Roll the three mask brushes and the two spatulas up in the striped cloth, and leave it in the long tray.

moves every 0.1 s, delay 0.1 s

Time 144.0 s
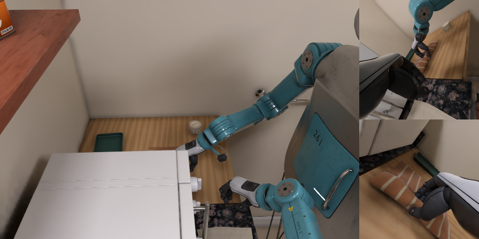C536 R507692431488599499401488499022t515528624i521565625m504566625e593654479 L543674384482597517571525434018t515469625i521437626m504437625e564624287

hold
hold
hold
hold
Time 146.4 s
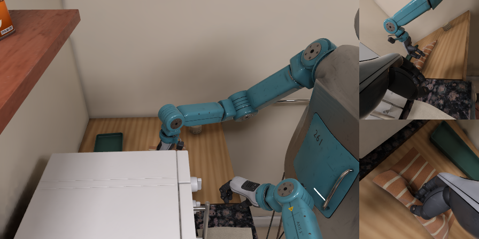C536 R500691431552585500415552499009t515534624i521557625m505558624e560645464 L543674384482597517571525434018t515469625i521437626m504437625e564624287

R499501500
hold
hold
hold
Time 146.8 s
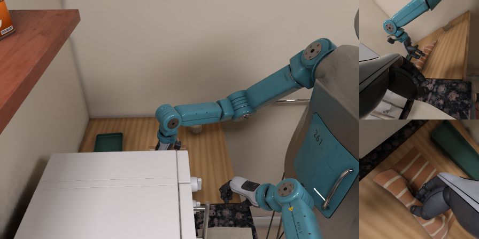C536 R500691431554584500416554499010t515532624i521557625m505558624e559644463 L543674384482597517571525434018t515469625i521437626m504437625e564624287

hold
hold
R497500500500499504500i500502501
R494498500500498508500t500498501i500505501m500505502
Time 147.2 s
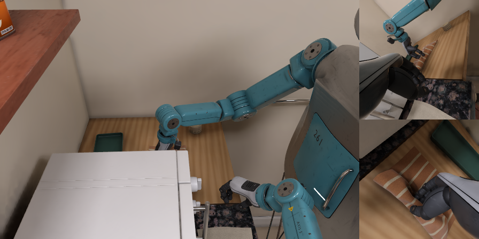C536 R500691431554584500416554499010t515532624i521557625m505558624e559644463 L543674384482597517571525434018t515469625i521437626m504437625e564624287

R492497500500499509500t500494501i500509501m500509502
R492497500500500509500t500492501i500511500m500510501
R493498500500500509500i500510500m500508500
R493499500500499509500t500496500
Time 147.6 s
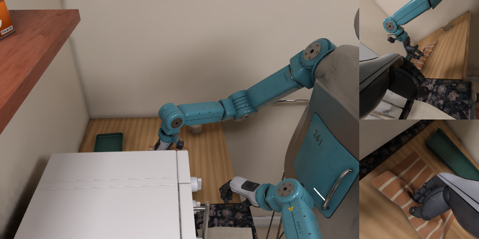C536 R496690431544590501410544497023t515528625i521565626m505566626e561645465 L543674384482597517571525434018t515469625i521437626m504437625e564624287

R492499499499499508500i500501500
R493500499499500508500
R494500499500500507500
R495500499500500506500
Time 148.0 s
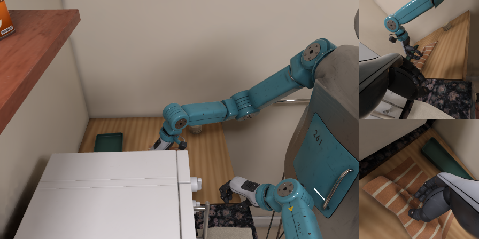C536 R493690431532595501405532497031t515524625i521570625m504570625e563646467 L543674384482597517571525434018t515469625i521437626m504437625e564624287

R496500500500500504500
R498500500500500503500
R499500500
hold
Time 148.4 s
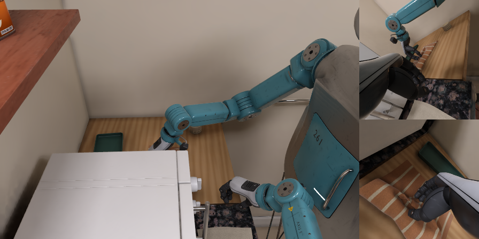C536 R491689431526597501403526497031t515524625i521569625m504570625e564647467 L543674384482597517571525434018t515469625i521437626m504437625e564624287

hold
R497500501500501501500t500504500i500496500m500495500
R495500502500502501500t501505499i500498500m500499500
R493500503499503502500t501507498i500497499m500499499
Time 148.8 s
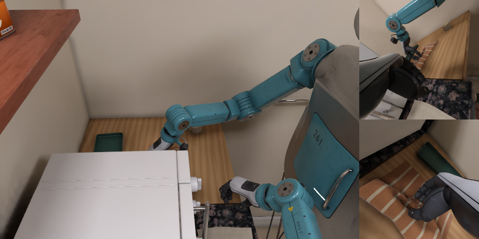C536 R490690431525597501403525497027t515526625i521568625m505568625e565647467 L543674384482597517571525434018t515469625i521437626m504437625e564624287

R491500504499503503500t500506498i500497499m500499499
R491502504500503503500t500504500
R500500500500500500500t500497502i500500501m500499501
Rt500497501m500501501
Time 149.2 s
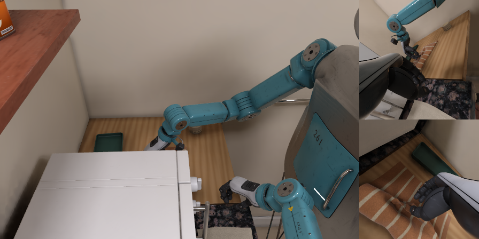C536 R487690432522598499402522501019t515532623i521564624m505567624e564647467 L543674384482597517571525434018t515469625i521437626m504437625e564624287

Rt500502499i500498500m500499500
R501500500i500496499m500497500
Ri500497499
Rt500496501i500502500m500499500
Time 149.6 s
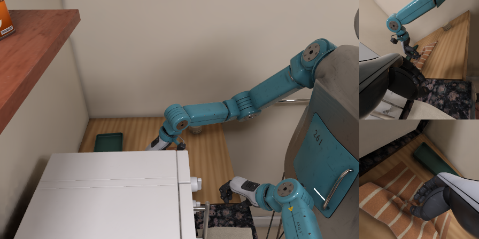C536 R488690432523597499403523500017t515532623i521563625m505565625e564647467 L543674384482597517571525434018t515469625i521437626m504437625e564624287

R499501500
R499502501500501501500
R498504501500501503500
R497505502500501503500
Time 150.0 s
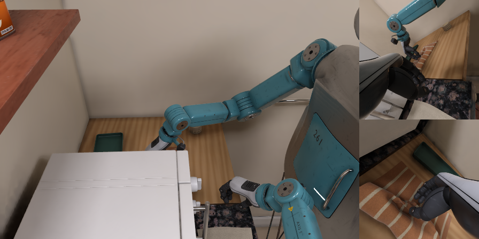C536 R488690432522598499402522501022t515528624i521565625m505565625e564647467 L543674384482597517571525434018t515469625i521437626m504437625e564624287

R498505502500501503500
R499504501
hold
R500501500
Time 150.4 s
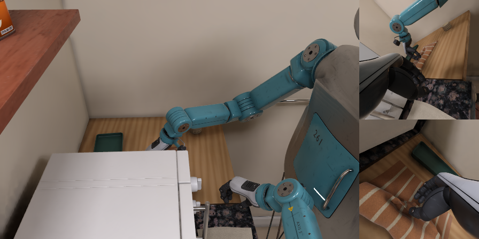C536 R487692433518598499402518502022t515528624i521565625m505565625e566648467 L543674384482597517571525434018t515469625i521437626m504437625e564624287

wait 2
Rt500501500
Rt500505500i500497500m500496500
R500501500
Rt500504500i500497500m500496500
Rt500504500i500496500m500496500
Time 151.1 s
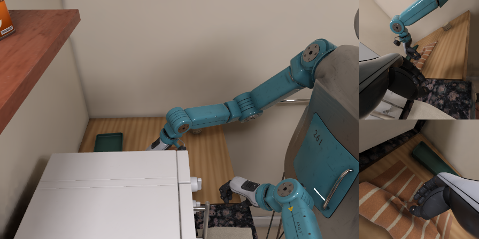C536 R487692433518598499402518502015t515532624i521563625m505562625e566648467 L543674384482597517571525434018t515469625i521437626m504437625e564624287

Rt500504500m500496500
Ri500496500m500496500
Rt500504500i500496500m500495500
Rt500504500i500496500m500495500
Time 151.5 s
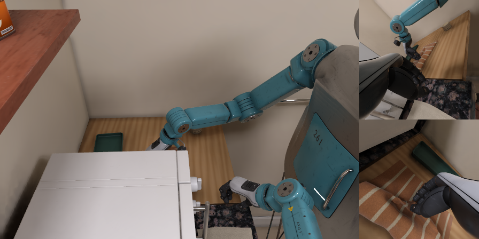C536 R487692433518598499402518502007t516536624i521559625m505557625e566648467 L543674384482597517571525434018t515469625i521437626m504437625e564624287

Ri500496500m500495500
R501501500t499504500i500496500m500495500
Rt499504500i500496500m500495500
R500501501t500504500i500495500m500495500
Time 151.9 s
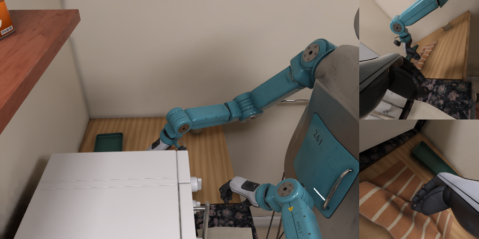C536 R487693433518598499402518502000t515540624i521554625m505551625e566648467 L543674384482597517571525434018t515469625i521437626m504437625e564624287

R500501501t500505500i500495500
Rt500506500i500494499
Ri500497499
Rt501509497i500494498m500496498
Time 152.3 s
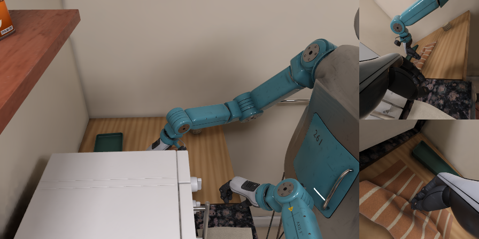C536 R487693433518598499402518502000t515541626i521551626m505548626e566648467 L543674384482597517571525434018t515469625i521437626m504437625e564624287

Rt502517494i499488495m500494497
Rt502520492i498485494m500493496
hold
hold
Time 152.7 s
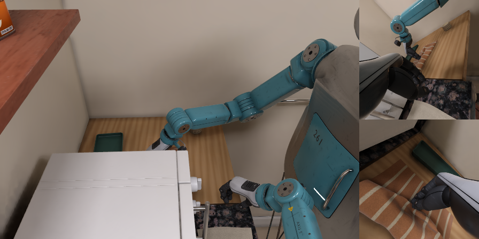C536 R487693433518598499402518502000t514544625i520551626m504546625e566648467 L543674384482597517571525434018t515469625i521437626m504437625e564624287

hold
Rm501496498
R500499500500500501500
R501498500
R501496501
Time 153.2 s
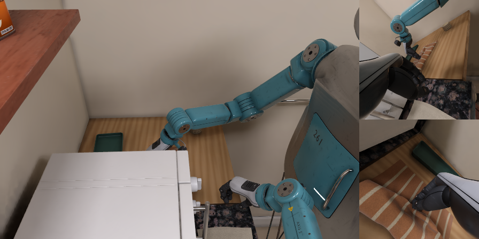C536 R487693433518598499402518502000t513544625i519551626m504546625e566648467 L543674384482597517571525434018t515469625i521437626m504437625e564624287

R502494500500500501500
R502492500
R503492500501500502500
R502492500
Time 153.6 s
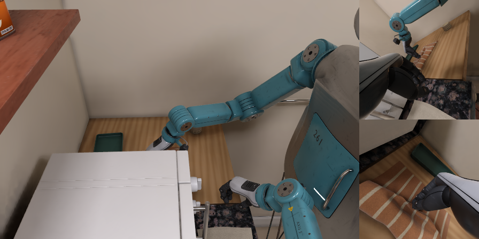C536 R488690433516599499401516502000t513544625i519551626m504546625e567648468 L543674384482597517571525434018t515469625i521437626m504437625e564624287

R502493500500500501500
R502494500
R502495500500500501500
hold
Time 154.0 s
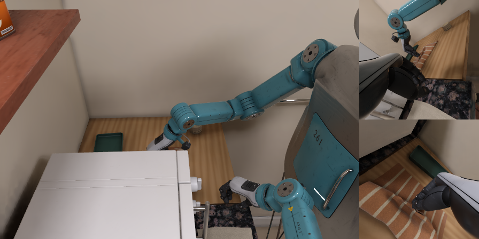C536 R489687433514599499401514502000t513544625i519551626m504546625e568648469 L543674384482597517571525434018t515469625i521437626m504437625e564624287

hold
R500500500
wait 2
R502497500
R503495500
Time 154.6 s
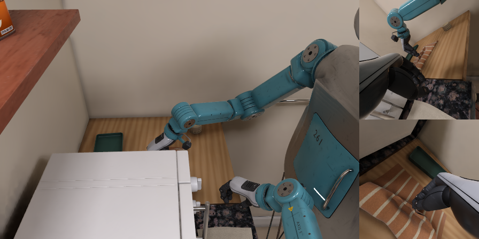C536 R489686433514599500401514502000t513544625i519551626m504546625e568648470 L543674384482597517571525434018t515469625i521437626m504437625e564624287

R504493501500500501500
R505491501
R507489500500500501500
R508487499500500502500
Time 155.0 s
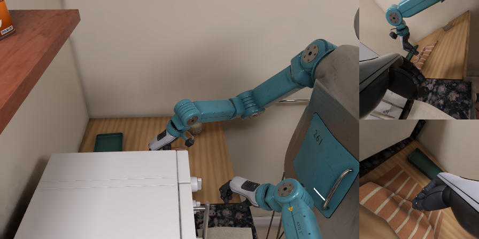C536 R491683433512599500401512502000t513544625i519551626m504546625e569648471 L543674384482597517571525434018t515469625i521437626m504437625e564624287

R509487500
R509487501500500502500t502500500i502500500m500505501
R510487501
R511488501500500502500t501500499m500504500
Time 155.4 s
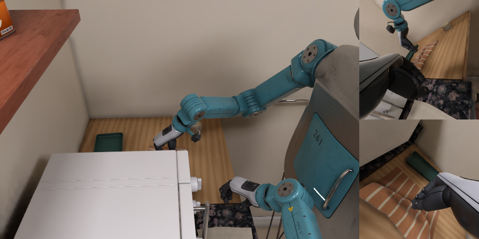C536 R494677433509600500400509502000t514542625i520551626m504547625e571648473 L543674384482597517571525434018t515469625i521437626m504437625e564624287

R512489500500500502500
R513489499500500502500t501504499i500499500
R514489500500499502500t502510497i500495498m501498499
R514490500500499503500t502511497
